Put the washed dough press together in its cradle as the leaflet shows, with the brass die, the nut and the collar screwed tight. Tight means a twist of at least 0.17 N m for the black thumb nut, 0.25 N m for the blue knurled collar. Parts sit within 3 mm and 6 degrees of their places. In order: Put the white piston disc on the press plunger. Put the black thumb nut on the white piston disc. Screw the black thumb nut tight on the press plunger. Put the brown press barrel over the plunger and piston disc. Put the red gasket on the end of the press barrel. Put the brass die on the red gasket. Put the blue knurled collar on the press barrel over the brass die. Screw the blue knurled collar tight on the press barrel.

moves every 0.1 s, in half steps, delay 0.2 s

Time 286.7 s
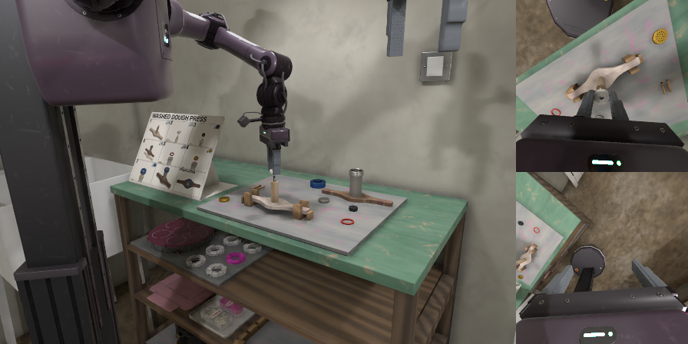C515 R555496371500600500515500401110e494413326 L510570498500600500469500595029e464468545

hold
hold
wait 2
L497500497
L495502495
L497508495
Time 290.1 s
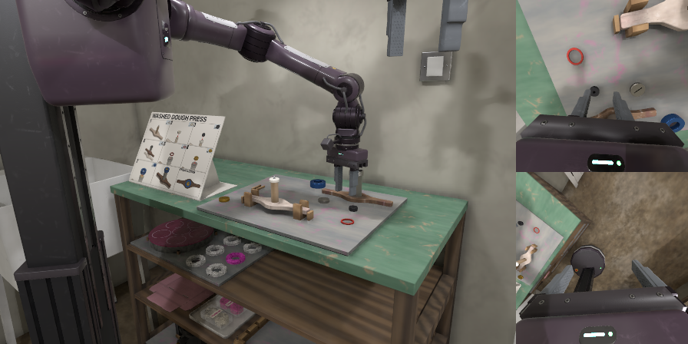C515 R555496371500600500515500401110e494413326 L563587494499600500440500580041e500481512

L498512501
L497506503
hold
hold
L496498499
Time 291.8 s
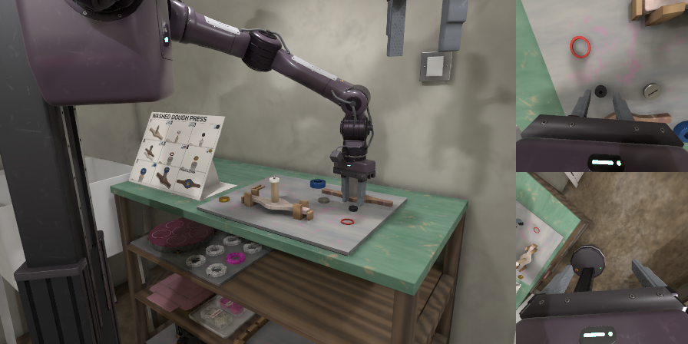C515 R555496371500600500515500401110e494413326 L566595493500600500438500578041e503486504

L496510499
hold
hold
hold
hold
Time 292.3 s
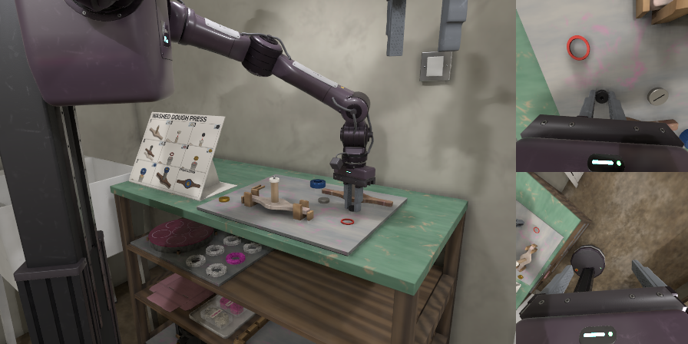C515 R555496371500600500515500401110e494413326 L566598493500600500438500578023e503489501

hold
L487486501500502500500
L475468502500504500500
L451452507500506500500
L426444509500510500500
L411438510500512500500
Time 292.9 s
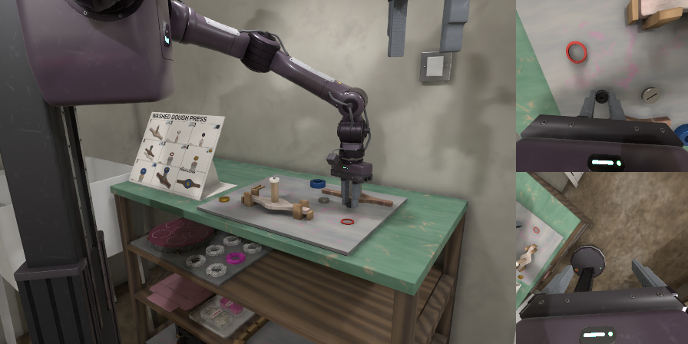C515 R555496371500600500515500401110e494413326 L564595493500600500439500579023e502486506

L405440508500514502500
L406446506500514502500
L405450508500512502500
L404454506500512502500e440470552
L403456503500514502500
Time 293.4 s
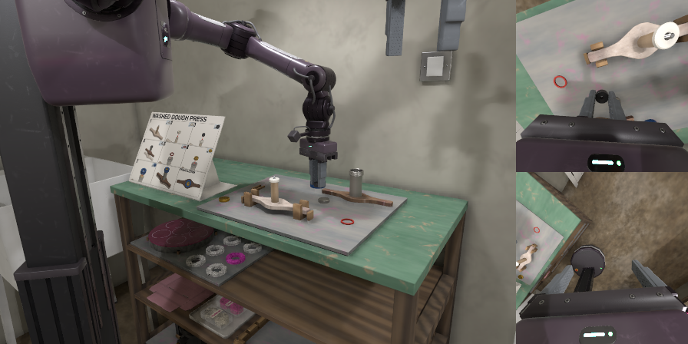C515 R554496371500600500515500401110e494413326 L541580495500600500448500586023e486476530

L404460504500512502500
L412468506500512500500
L430484508500510500500
L453500505500506502500
L477510501
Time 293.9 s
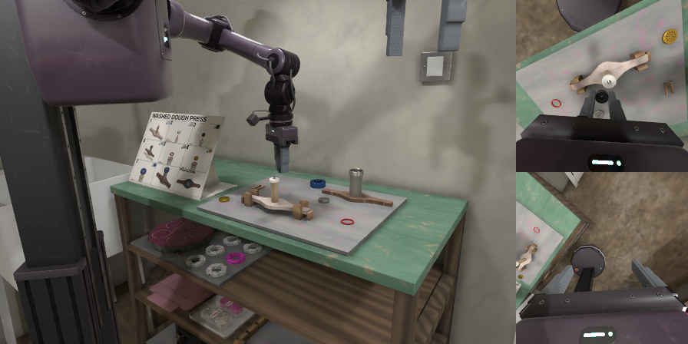C515 R554496371500600500515500401110e494414326 L514568496501600500460500592023e467470543

L494512501
hold
hold
hold
hold
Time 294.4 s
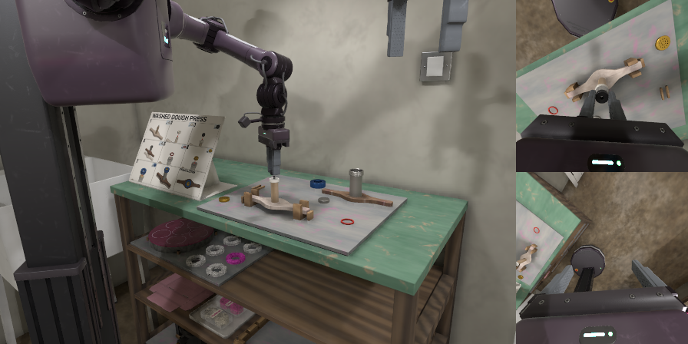C515 R555496371499600500515500401110e494414326 L510570497499600500461500592023e463471545

hold
hold
hold
hold
L499500498
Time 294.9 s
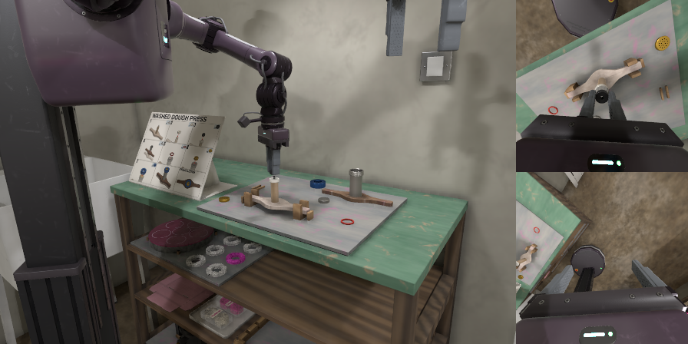C515 R555496371500600500515500401110e494414326 L510570497500600500461500592023e463471545

L499500496
hold
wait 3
L498500501
L498504501
L498510500
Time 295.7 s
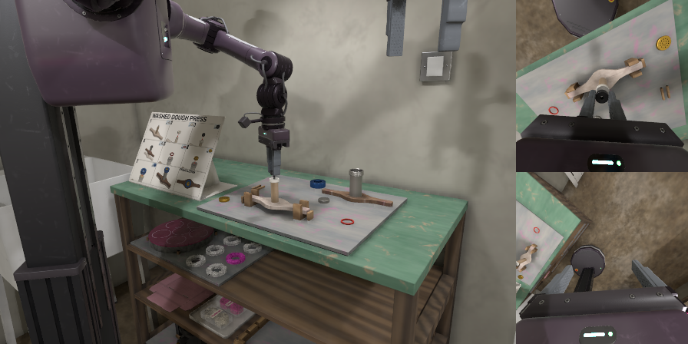C515 R555496371500600500515500401110e494414326 L510570497500600500461500592023e463471545

L499512498
L498510500
hold
hold
hold
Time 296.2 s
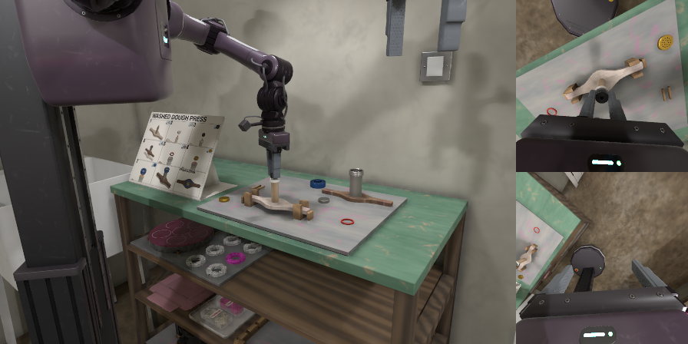C515 R555496371500600500515500401110e494414326 L510573497500600500461500592023e464472544

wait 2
L498502500500544498500e507494498
L498502500500590498500
L498502500500604500500
L498502500500606500500
L500502498500606500500e514490495
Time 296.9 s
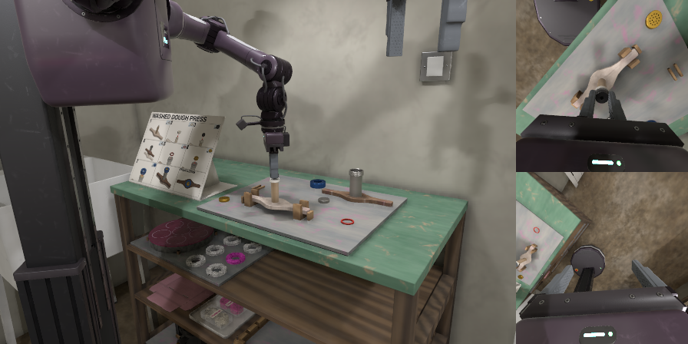C515 R555496371500600500515500401110e494414326 L510573497500600500503500600023e464471544

L500504498500606500500
L500502498500606500500
L500502498500606500500
L500502498500606500500e511490496
L500502498500606500500
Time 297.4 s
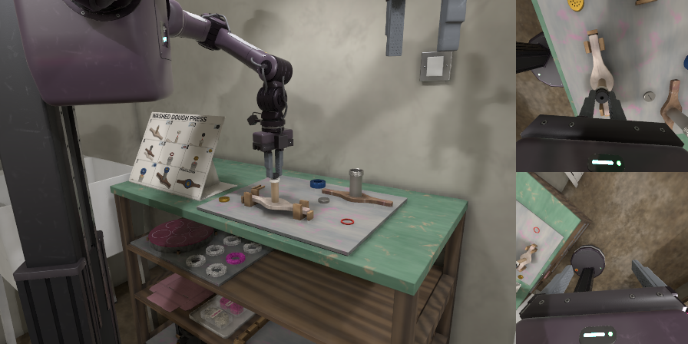C515 R555496371500600500515500401110e494413326 L511573497500600500586500551023e465469544

L500502498500606500500
L500502498500606500500e511490496
L500502498500606500500
L500502498500606500500
L499502498500606500500
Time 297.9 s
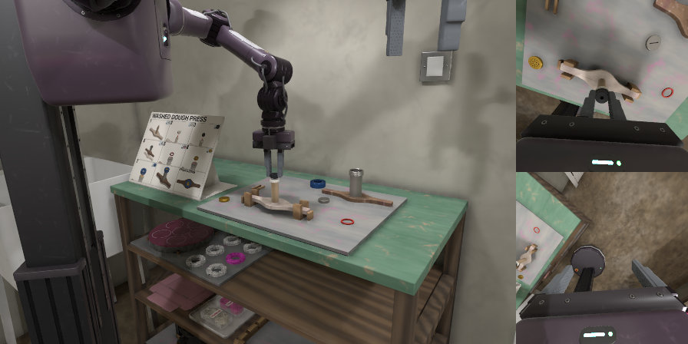C515 R555496371500600500515500401110e494413326 L511573497500600500589500455023e467466544

L499502498500604500500
L499502498500606500500
L499504498500606500500
Re503502503 L499504498500606500500e505508497
L499504498500606500500
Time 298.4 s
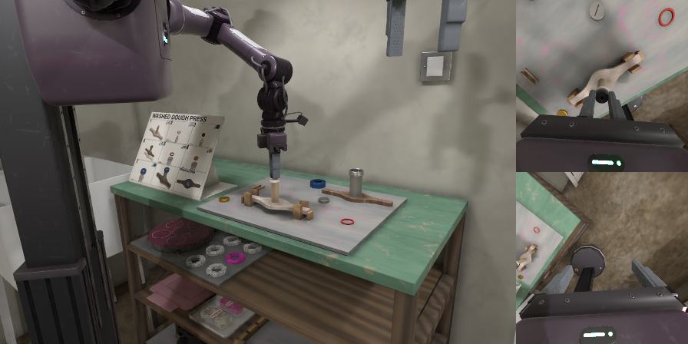C515 R555496371500600500515500401110e494413326 L511573497500600500511500401023e468464543

L499504498500606500500
L499502498500606500500e502502499
L498502500500606500500
L498502500500604500500
L498502500500606500500
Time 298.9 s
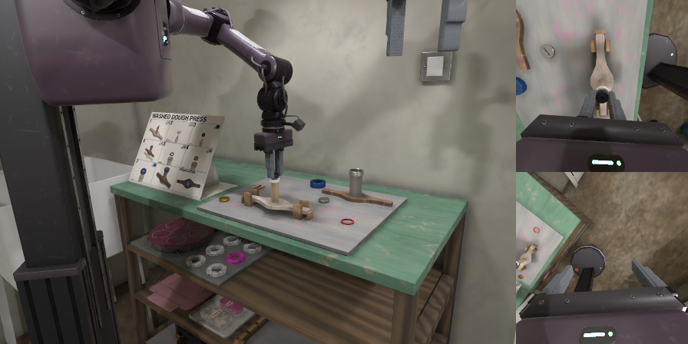C515 R555496371500600500515500401110e494414326 L511573497500600500422500437023e468465543

L499502498500606500515
L499502498500606500511
L499502498500598500500
L499502498500562500500
hold
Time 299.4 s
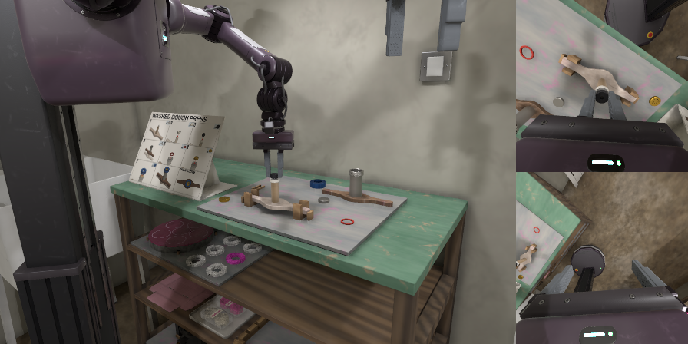C515 R554496371500600500515500401110e494413326 L510573497500600500405500531023e469463543

L498500500500504500500
L498498500
hold
hold
hold
